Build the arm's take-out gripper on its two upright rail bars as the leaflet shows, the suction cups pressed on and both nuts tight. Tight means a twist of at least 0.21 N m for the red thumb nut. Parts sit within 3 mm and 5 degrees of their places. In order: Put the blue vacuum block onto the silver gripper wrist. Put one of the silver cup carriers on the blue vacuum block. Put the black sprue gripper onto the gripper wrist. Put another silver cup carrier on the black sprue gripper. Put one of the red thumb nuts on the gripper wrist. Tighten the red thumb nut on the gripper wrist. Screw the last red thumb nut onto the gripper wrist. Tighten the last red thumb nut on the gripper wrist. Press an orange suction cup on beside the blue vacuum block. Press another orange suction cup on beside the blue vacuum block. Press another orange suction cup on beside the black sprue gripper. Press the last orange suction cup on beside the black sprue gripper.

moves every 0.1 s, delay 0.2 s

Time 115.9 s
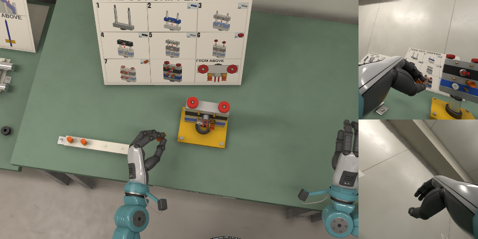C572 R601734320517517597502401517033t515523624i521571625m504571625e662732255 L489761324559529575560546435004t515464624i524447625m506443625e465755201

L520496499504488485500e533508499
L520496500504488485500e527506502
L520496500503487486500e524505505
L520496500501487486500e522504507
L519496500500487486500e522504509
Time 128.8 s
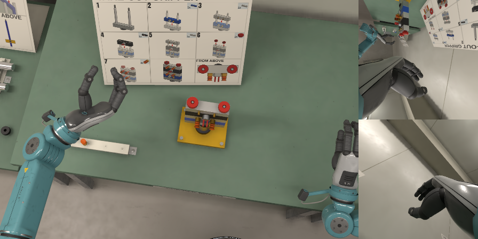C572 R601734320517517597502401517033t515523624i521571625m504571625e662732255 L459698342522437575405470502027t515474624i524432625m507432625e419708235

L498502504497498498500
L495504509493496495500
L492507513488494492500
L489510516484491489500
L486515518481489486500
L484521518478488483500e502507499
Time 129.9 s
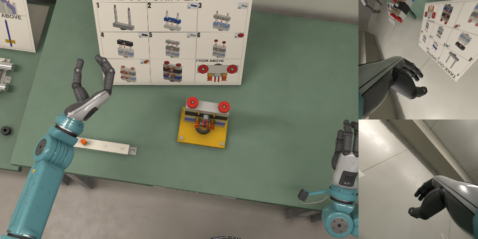C572 R601734320517517597502401517033t515523624i521571625m504571625e662732255 L445716356478491597403508479027t515474624i524432625m507432625e420712234

L486550489466481474500
L482548483467480475500e501504499
L475542480468479477500e501504499
L471536478469479478500e502505501
L475530475471481478500e503507502
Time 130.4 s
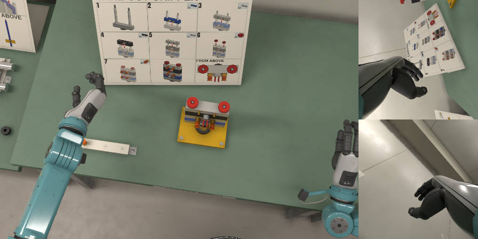C572 R601734320517517597502401517033t515523624i521571625m504571625e662732255 L436744351460560570426524437027t515474624i524432625m507432625e421715233

L485525472473485478500e504508501
L494521471476489478500e504507501
L500514473479492480500e503506502
L504509476482495482500e503506502
L505505481486497486500e502504502
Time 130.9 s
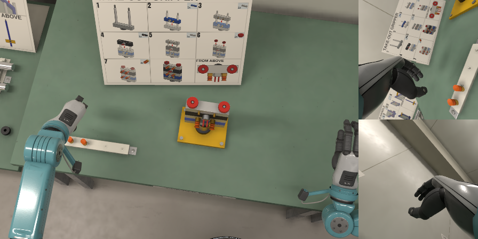C572 R601734320517517597502401517033t515523624i521571625m504571625e662732255 L428759335479596520455509411027t515474624i524432625m507432625e423718234

L505502486490498489500e502502501
L504501490494499493500e501502501
L502500495497500496500
hold
hold
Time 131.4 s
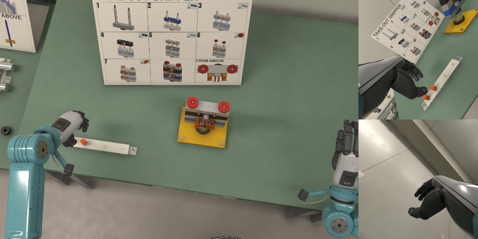C572 R601734320517517597502401517033t515523624i521571625m504571625e662732255 L431761326500600501459500409027t515474624i524432625m507432625e423720234

L500510500500500501500
L500520500
L501527500
L501528500t500498500i500502500m500503500
L500525500t501496499m500502499
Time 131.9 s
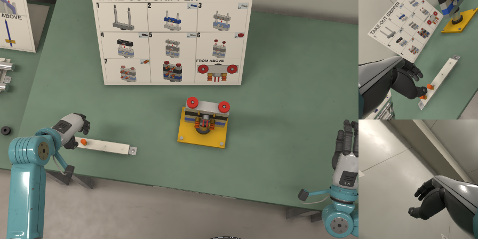C572 R601734320517517597502401517033t515523624i521571625m504571625e662732255 L431767326500600500459500409027t515474624i524432625m507432625e425723234

L500520500t500498500m500502500
L500512500t500497500i500505500m500505500
L500505500t500498501m500504501
L500502500t500497500i500505500m500505500
Lt500497500i500505500m500505500
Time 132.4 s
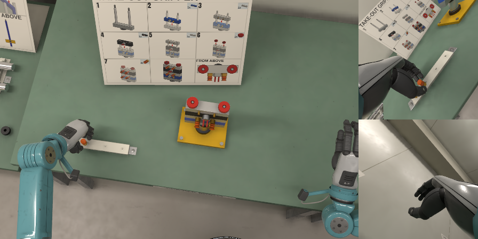C572 R601734320517517597502401517033t515523624i521571625m504571625e662732255 L432777326500600500459500409019t515470624i524436625m507436625e427726234

L500501500t500496500i500505500m500505500
L500501500i500505500m500505500
Lt500496500i500505500m500503500
Lt500501500i500505500m500500499
Lt500499500i500502500m500502499
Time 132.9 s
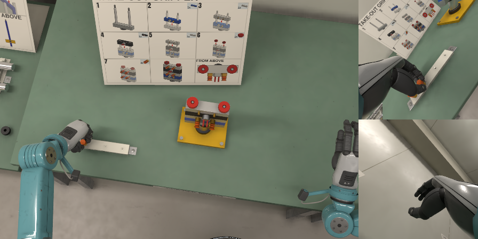C572 R601734320517517597502401517033t515523624i521571625m504571625e662732255 L432777326500600500459500409009t515467625i524443626m507442626e427727234

Lt501491497i499504498m499506497
L500499500t501483495i498506497m499509497
L500493500
L501485500501500500500
L510479496506499499500
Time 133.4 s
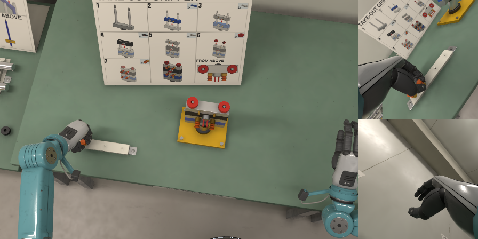C572 R601734320517517597502401517033t515523624i521571625m504571625e662732255 L432777326500600500459500409005t516465624i524446625m506444625e427726234

L520476491511498497500m500508496
L528475486514498495500t501485495i499507497m500509496
L533475485517498495500t501483494i498508497m499510495
L535476484518498495500t501481493m499511495e511515461
L535476484518498494500t501480492i498508496
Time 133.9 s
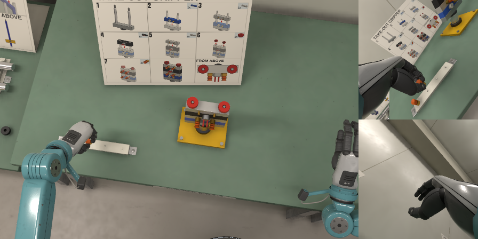C572 R601734320517517597502401517033t515523624i521571625m504571625e662732255 L441765322504599517462517409005t516465624i524446625m507443626e425725220

L535477485518498494500i498509496
L535479487518498494500
L535482489518498494500
L536484492518498495500
L537486494518498495500
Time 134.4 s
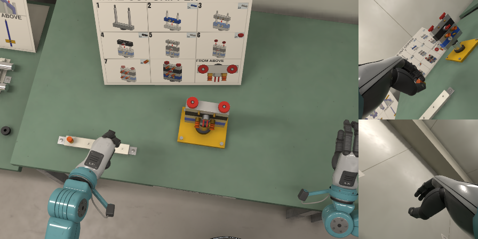C572 R601734320517517597502401517033t515523624i521571625m504571625e662732255 L460753315512587548469550419004t516464624i524446625m506443626e437737202

L537488496519498494500
L537491498519498494500
L537493500518498495500t500482493m499512494
L538494502518498495500
L538495504518498495500
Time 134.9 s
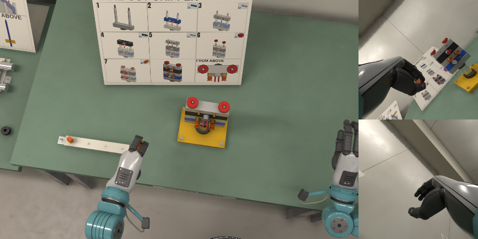C572 R601734320517517597502401517033t515523624i521571625m504571625e662732255 L479745314517564575478577439004t516464624i524446625m506443626e457749194

L538498506518498494500
L538499507518498494500
L539500508518498495500
L539501509518498495500
L539502510518498495500
